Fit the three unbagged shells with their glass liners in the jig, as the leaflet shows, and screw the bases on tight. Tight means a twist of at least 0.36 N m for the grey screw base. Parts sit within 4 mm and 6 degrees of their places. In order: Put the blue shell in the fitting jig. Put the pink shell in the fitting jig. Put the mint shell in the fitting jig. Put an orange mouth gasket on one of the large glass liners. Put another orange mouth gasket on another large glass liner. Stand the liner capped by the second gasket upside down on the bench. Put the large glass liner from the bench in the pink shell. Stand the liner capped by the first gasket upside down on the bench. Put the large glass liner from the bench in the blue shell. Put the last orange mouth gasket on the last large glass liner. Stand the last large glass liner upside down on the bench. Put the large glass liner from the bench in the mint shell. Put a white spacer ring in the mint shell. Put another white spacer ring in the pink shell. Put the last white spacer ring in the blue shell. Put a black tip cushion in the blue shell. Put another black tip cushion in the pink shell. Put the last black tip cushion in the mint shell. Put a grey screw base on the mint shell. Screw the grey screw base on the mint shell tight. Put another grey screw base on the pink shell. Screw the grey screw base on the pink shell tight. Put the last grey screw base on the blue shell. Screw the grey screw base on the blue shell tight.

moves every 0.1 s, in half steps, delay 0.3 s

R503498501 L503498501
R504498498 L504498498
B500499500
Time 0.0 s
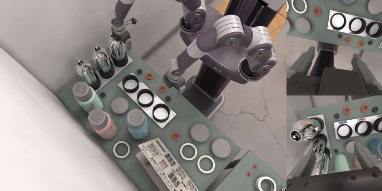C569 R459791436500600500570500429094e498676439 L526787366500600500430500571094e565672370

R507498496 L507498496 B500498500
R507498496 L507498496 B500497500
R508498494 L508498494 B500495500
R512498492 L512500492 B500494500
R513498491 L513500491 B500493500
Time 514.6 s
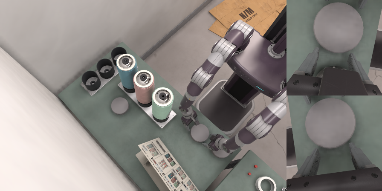C569 R564888338529591469428500430072e561769371 L587888314471591530571500570072e619768308

R504506498 L499504503
R504504498 L500502504
R504500498 L498500505
R504498498 L498498505
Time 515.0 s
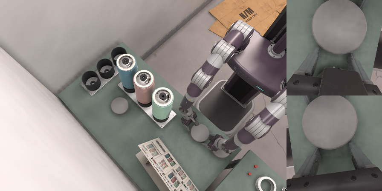C569 R565891337529591469428500430072e562772371 L587891314470591530571500570072e619772309

R504498498 L500498504
L500498504
R504500498
L497498504
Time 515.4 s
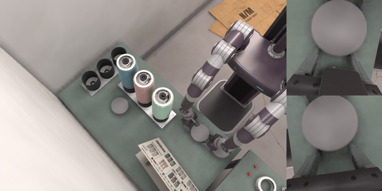C569 R565891337529591469428500431072e563773371 L586891315470591530571500570072e619772310

hold
hold
hold
R505498497 L498500505
R507498496 L496500506
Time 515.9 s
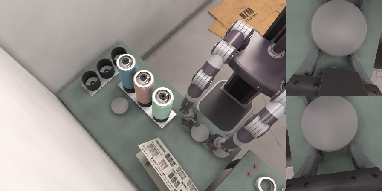C569 R565892336529591470428500431072e563773371 L586891315471591530571500570072e619772310

R509498495
L495500507
hold
R508500494 L494500510
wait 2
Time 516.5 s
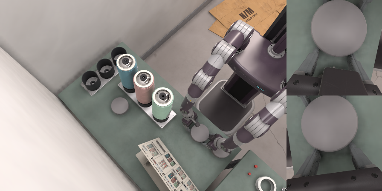C569 R565891336528591470428500431072e563773371 L586891315471591530571500570072e619772310

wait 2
R508498494 L494498510
hold
R508494494 L496494509
R508492494 L496492509
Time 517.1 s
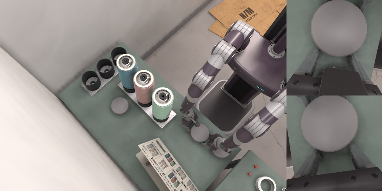C569 R565891336528591470428500431072e563773370 L586891315471591529571500570073e618772310

R508488494 L494488510
R508486494 L494486510
R508484494 L493484508
R508482494 L493482508
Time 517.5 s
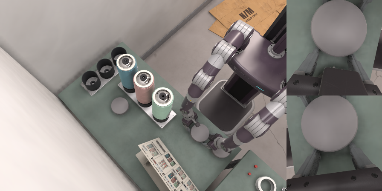C569 R565891336528591470428500430072e563772370 L586890315471591529571500570073e618771310

R508480494 L494480510
R511480495 L494480510
R511484495 L494482510
R508488494 L494486510
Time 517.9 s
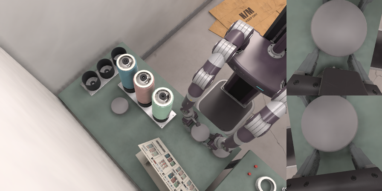C569 R565887336528591470428500431072e563769370 L586887315471591529571500570073e618768310

R508492494 L494490510
hold
hold
hold
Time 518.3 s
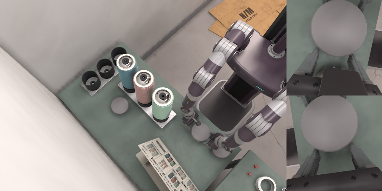C569 R565884336528591470428500431072e563766370 L586884315471591529571500570073e618765310

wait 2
R510494493 L495496507
R510490493 L495490507
R510480493 L495480507
R510470493 L496468506
R512456492 L496456506
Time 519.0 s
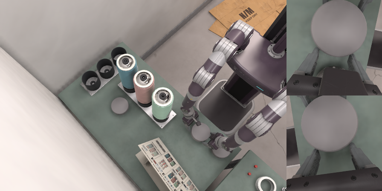C569 R565884336528591470428500431073e563765370 L586884315471591529571500570073e618764310

R513446491 L498446505
R512438489 L498438505
R512434492 L498434505
R510432493 L496432506
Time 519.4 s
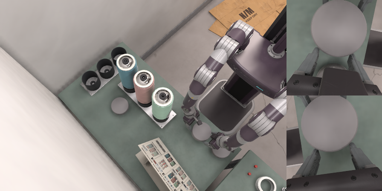C569 R566876336528591470428499431073e563759370 L587876314471591529571500570073e618758309

R508434494 L495434507
R508434494 L495434507
R507434496 L496434509
R507434496 L496432509
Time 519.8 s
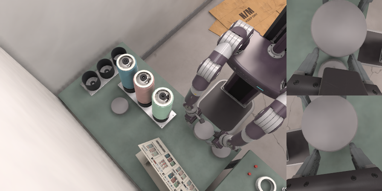C569 R566864335528591470428499431073e564746370 L587864314471591529571501570073e620745310

R507434496 L496432509
R508434494 L495434507
R506434495 L495434507
R507432496 L495432507
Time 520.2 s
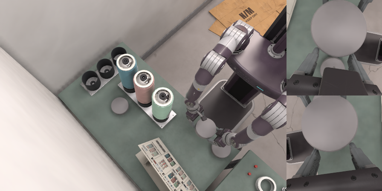C569 R566849335528591470428499431073e566733372 L587849314471591529571501570073e622732312

R507432496 L496432509
R507434496 L496434509
R506434495 L495434507
R507434496 L495434507
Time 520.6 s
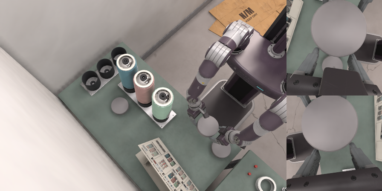C569 R566835335528591470428499431073e569721376 L587835314471591529571501570073e626720315

R509434495 L496434509
R507432496 L496432509
R507432496 L496432509
R506434495 L495434507
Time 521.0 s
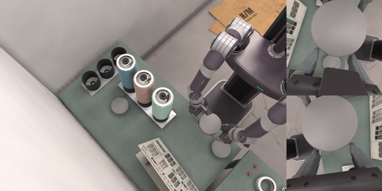C569 R566821335528591470428499431073e573710381 L587821314471591529571500570073e631710319

R507434496 L496432506
R509434495 L496434506
R507434496 L495434507
R507442496 L496440509
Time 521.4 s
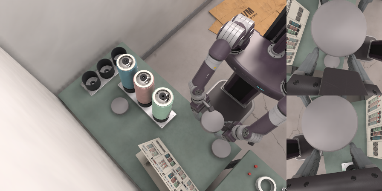C569 R566807335528591470428499431073e578701386 L587807314471591529571500570073e636701324

R507452496 L496450509
R509464495 L495464507
R508476494 L495476507
R508486494 L495486507
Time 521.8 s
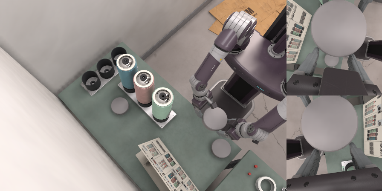C569 R566794335528591470428499431073e582695392 L587794314471591529571500570073e642694329

hold
L496496509
hold
hold
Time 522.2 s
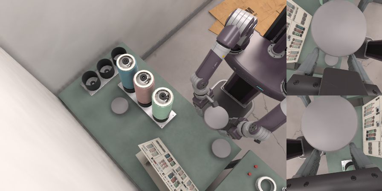C569 R566790335528591470428499431073e584693394 L587790313471591529571500570073e644692331

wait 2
B501499500
B501497500
B502495500
B502494500
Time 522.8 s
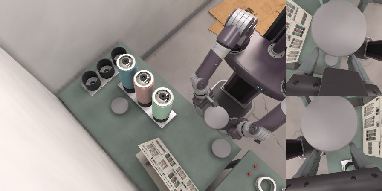C569 R566790335528591470428500431073e584693394 L587789314471591529571500570073e644692331

B503493500
R507498496 B503492500
B503492500
B503491500
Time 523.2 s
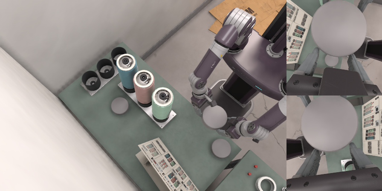C569 R564790336528591470428500431073e582693394 L585789314471591529571500570073e643692332

B504490500
B504490500
B504491500
B504491500
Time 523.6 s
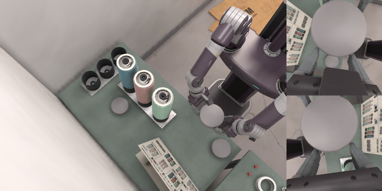C569 R561789338528591470428500431073e579693396 L581789316471591529571500570073e639692333

B504492500
B503493500
B502494500
B502495500
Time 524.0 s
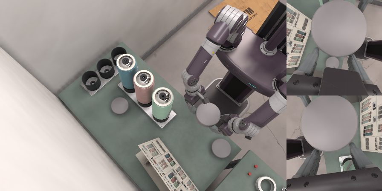C569 R556790340528591470428500431073e575693398 L577789318471591529571500570073e635692335

B502496500
B501497500
hold
hold
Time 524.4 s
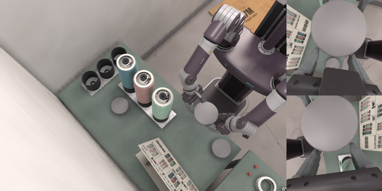C569 R554789341528591470428500431073e572693399 L575789319471591529571500570073e632692336

B501498501
B502496501
B502494500
B502493499
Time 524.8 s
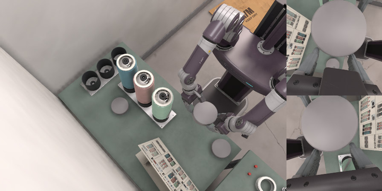C569 R553789341528591470428500431073e571693399 L574789319471591529571500570073e632692336

B503493500
B504492500
B504491500
B504490500
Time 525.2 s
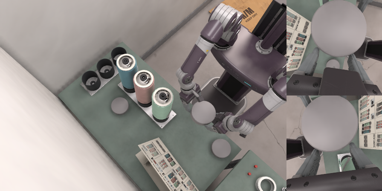C569 R551790342528591470428500431073e569693400 L572789320471591529571500570073e629692337

B504490500
B503491500
B503491500
B503492500
